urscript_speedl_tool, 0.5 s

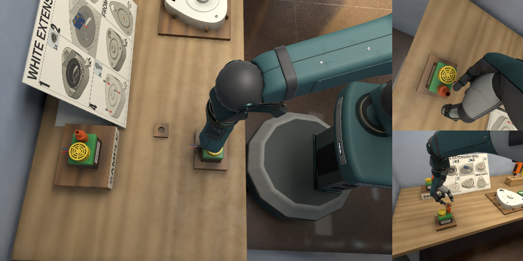R 95 615 213, 16 84 53, -40 54 -74, 18, tips 15 24 125, 15 70 125, 7 43 73. Camera 769, 7 95 31, 100 -7 0

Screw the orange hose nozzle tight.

speedl(in_tool([0.000, -0.003, -0.005, 0.09, -0.07, -0.35]), a=5)
rq_move(208)
set_thumb([0.000, 0.000, 0.000])
set_index([0.000, 0.000, 0.000])
set_middle([0.000, 0.000, 0.000])
